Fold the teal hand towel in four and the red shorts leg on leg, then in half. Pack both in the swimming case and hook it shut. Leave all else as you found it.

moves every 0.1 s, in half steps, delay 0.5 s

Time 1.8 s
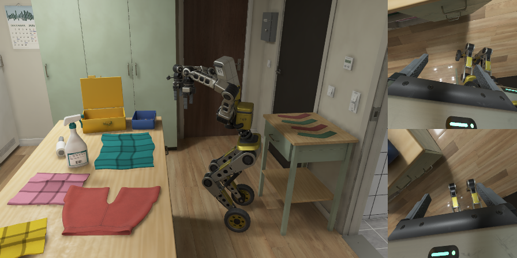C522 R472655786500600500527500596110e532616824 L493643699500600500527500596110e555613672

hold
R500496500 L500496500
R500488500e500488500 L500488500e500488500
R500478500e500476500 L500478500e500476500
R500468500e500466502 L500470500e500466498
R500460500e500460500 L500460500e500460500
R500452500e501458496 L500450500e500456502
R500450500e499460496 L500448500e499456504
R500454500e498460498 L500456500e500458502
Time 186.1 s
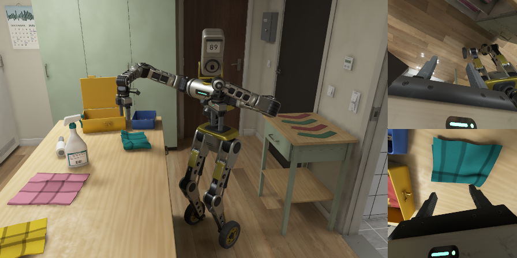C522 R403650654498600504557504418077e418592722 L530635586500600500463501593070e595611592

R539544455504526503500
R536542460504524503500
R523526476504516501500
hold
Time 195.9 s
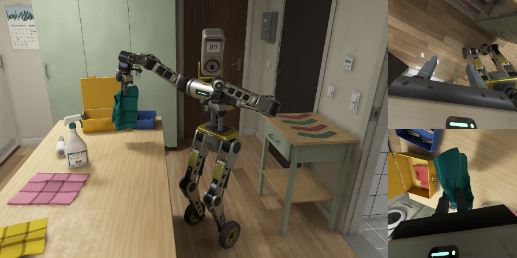C522 R401613658484597520560526424017e430576714 L530635586500600500463500593070e595611592

hold
hold
hold
hold
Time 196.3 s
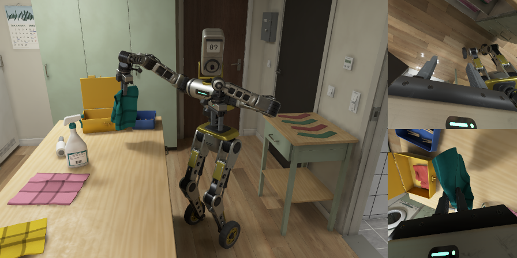C522 R401613658484597520560526424017e430576714 L530635586500600500463500593070e595611592

hold
hold
hold
hold
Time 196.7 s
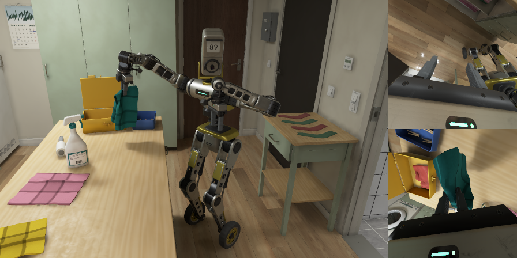C522 R401613658484597520560526424017e430576714 L530635586500600500463500593070e595611592

hold
hold
hold
hold
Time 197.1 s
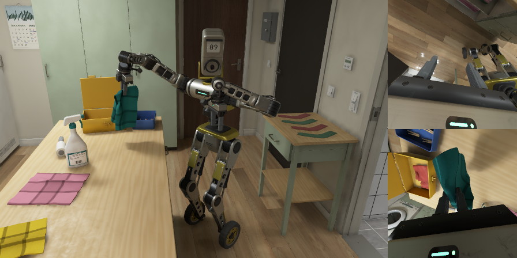C522 R401613658484597520560526424017e430576714 L530635586500600500463500593070e595611592

hold
hold
hold
R481486515504488503500
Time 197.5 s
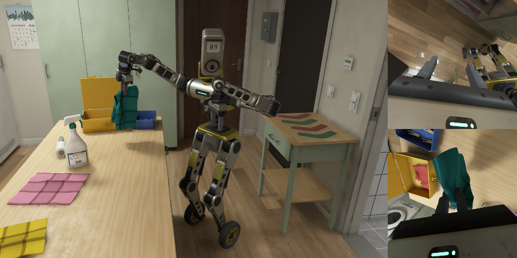C522 R401613658484597520560526424017e430576714 L530635586500600500463500593070e595611592

R464472530507476505500
R456470536507472505500
R454472538507472507500
R450476539506472509500
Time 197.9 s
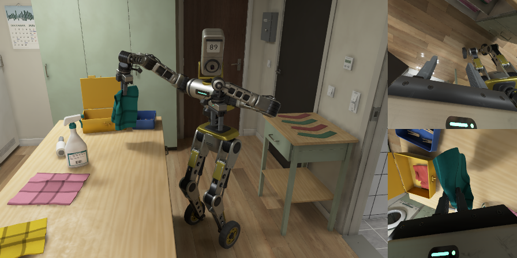C522 R401613658484597520560526424017e430576714 L530635586500600500463500593070e595611592

R449480541506472509500
R449486541506472509500
R447488543506472509500
R445492544506472511500
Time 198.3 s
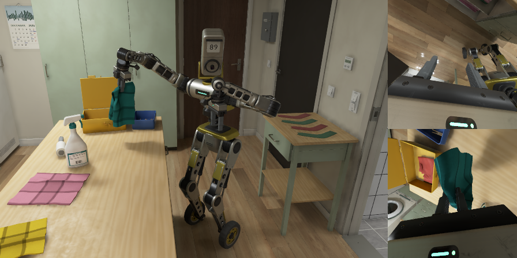C522 R393608664477595521571531436017e429575719 L530635586500600500463500593070e595611592

R444496548506470511500
R441498552504470513500
R437500553504472513500
R435498552503472515500
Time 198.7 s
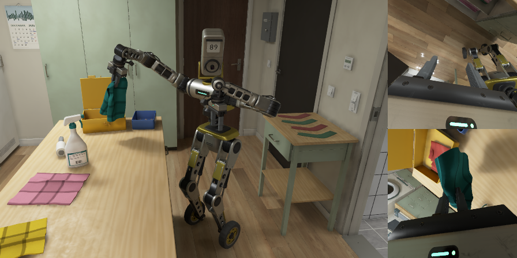C522 R382604673466592519580539455017e427575727 L530635586500600500463500593070e595611592

R435498552503472515500e495516558
R435498551503472515500e496518552
R434498548501474515500e495522546
R434500544500476512500e494524540
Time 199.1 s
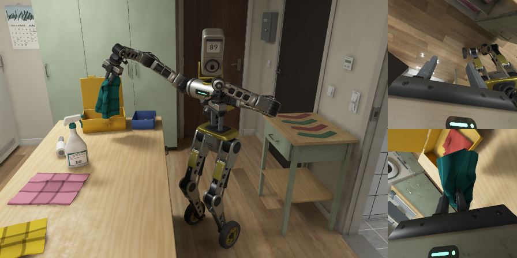C522 R369603684454588513584548475017e424577740 L530635586500600500463500593070e595611592

R435500540500478512500e493524533
R435502538499480514500e493524527
R434504536499480514500e494524521
R432504536499480514500e495522515
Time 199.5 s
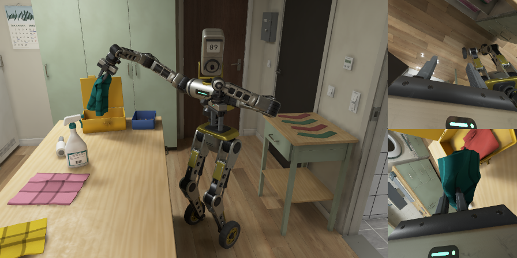C522 R354603695443582504582557494017e423582751 L530636586500600500463500593070e595611592

R434504534497482514500
R435506530497482514500
R438506527498484512500
R462502517498492508500
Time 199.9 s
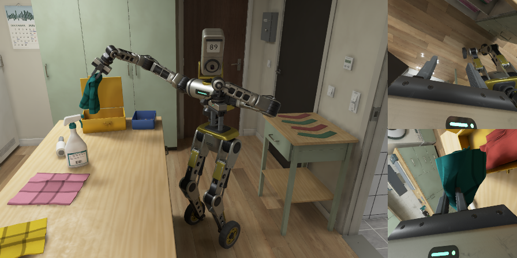C522 R339603704436576494576565507016e421587757 L530635586500600500463500593070e595611592

R489500504499498504494
R500496498500500502494
R500498498500500500495
R500500500500500500495
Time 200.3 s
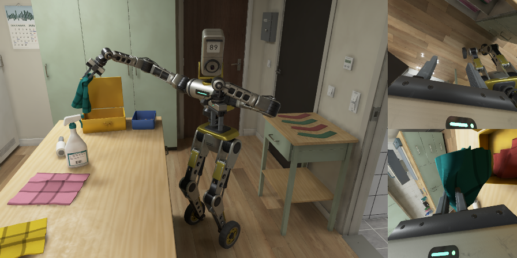C522 R324605712430570483568572517014e419591757 L530635586500600500463500593070e595611592

R500500500500500500495
hold
hold
hold
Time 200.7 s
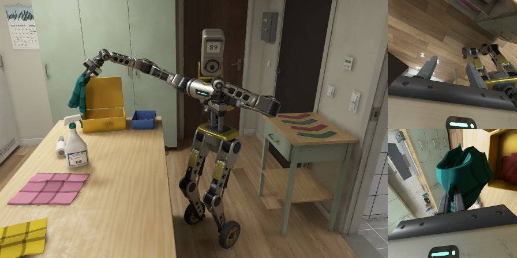C522 R321605713429568481565573518009e419592757 L530635586500600500463500593070e595611592

hold
hold
hold
hold
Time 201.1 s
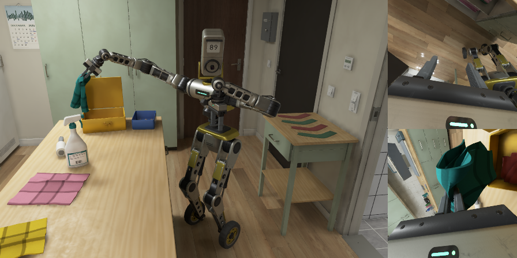C522 R321605713429568481566573518009e419592757 L530635586500600500463500593070e595611592

hold
hold
hold
hold
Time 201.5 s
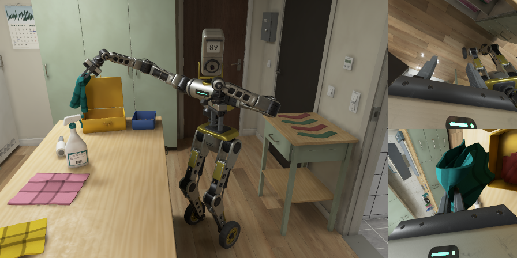C522 R321605713429568481566573518009e419592757 L530635586500600500463500593070e595611592

hold
hold
hold
hold
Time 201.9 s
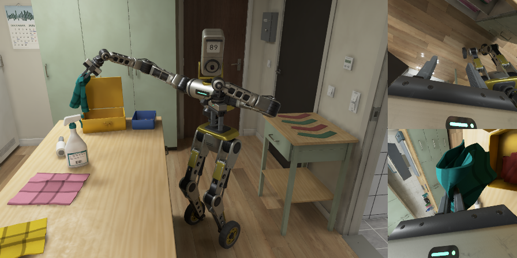C522 R321605713429568481566573518009e419592757 L530635586500600500463500593070e595611592

hold
hold
hold
hold
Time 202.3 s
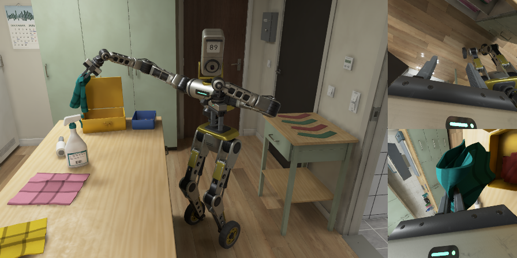C522 R321605713429568481566573518009e419592757 L530635586500600500463500593070e595611592

hold
R484502487499500506500
R468502473496500509500
R463506468498500512500
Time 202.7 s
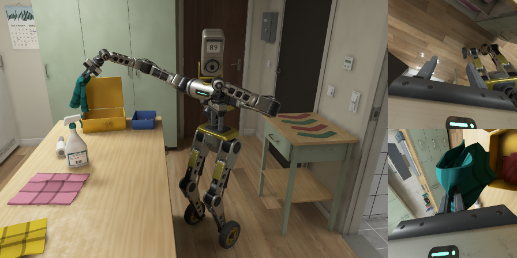C522 R321605713429568481566573518009e419592757 L530635586500600500463500593070e595611592

R468506475498500512500
R479508484498500510500
R486510489
R493518495499498504500
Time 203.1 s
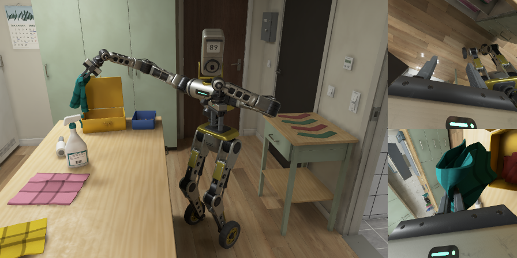C522 R319605711428566480564575517009e418592753 L530635587500600500463501593070e595611592

R498526498
R502536502
R504544503
R504548501
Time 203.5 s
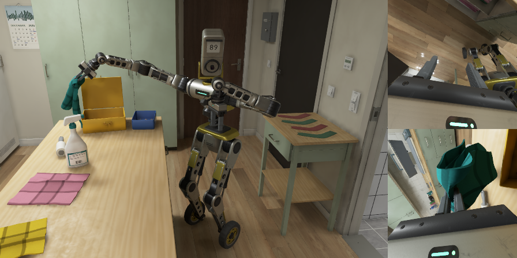C522 R313607706424561480559579516009e417594748 L530635586500600500463501593070e595611592

R506550501
R515548505
R527544507498500498500
R545544511501500496500
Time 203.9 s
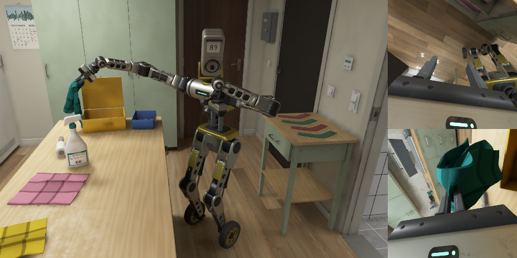C522 R313614706423561479558580516009e416597753 L530635586500600500463500593070e595611592

R556546515503500494500
R560542518502500492500
R560542518502500488500
R556544515504500489500
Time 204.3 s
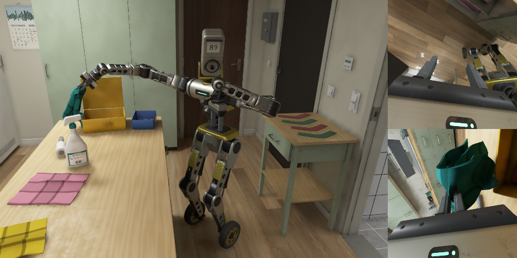C522 R315625706423561479559579516009e417601760 L530635586500600500463500593070e595611592

R552544514504500489500
R550542514503500486500
R550542516503500482500
R552542514506500481500
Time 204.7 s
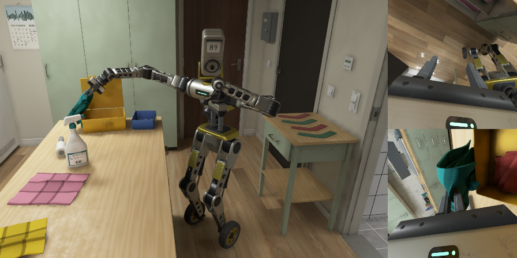C522 R327634710427565480563576517009e420606771 L530635586500600500463500593070e595611592

R548538513505500483500
R529524510504500489500
R509508504501500494500
hold
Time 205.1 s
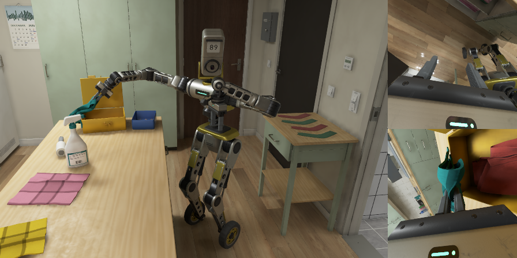C522 R339644713433571482569570518009e423611778 L530635586500600500463500593070e595611592

R498500498500500498500
hold
R500500500
R502500502500500498500
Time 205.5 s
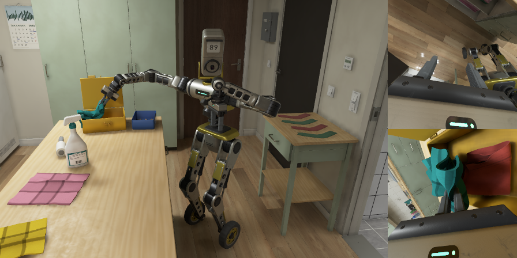C522 R347650716440578484575563520009e425613781 L530635586500600500463500593070e595611592

hold
hold
hold
hold
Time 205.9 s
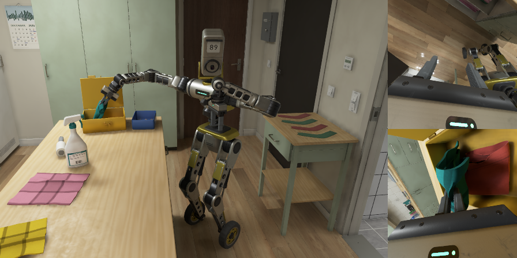C522 R347650715440578484576562520009e425613781 L530635586500600500463500593070e595611592

R519516506502500492500
R538534514505500485500
R544540517505500483500
R542540516503500482500
R538540514503500482500
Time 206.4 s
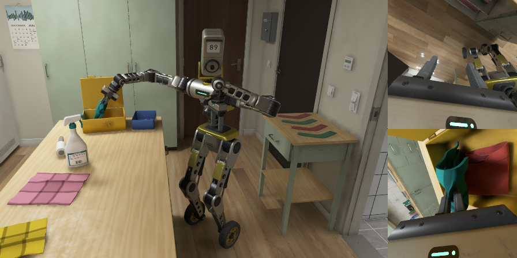C522 R347650716440579484576562520009e425613781 L530635586500600500463500593070e595611592

R536542513505500483500
R534540513505500483500
R532538512505500483500
R526538511505500483500
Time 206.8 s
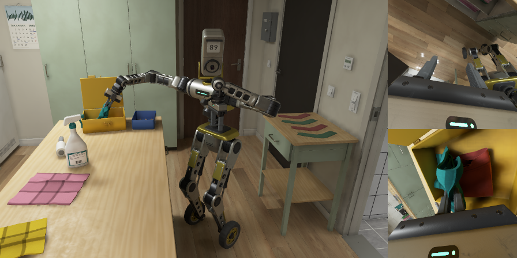C522 R356658719449585486582553522009e427616784 L530635586500600500463500593070e595611592

R523536509505500483500
R519534508505500483500
R515530505503500482500
R509520504502500488500
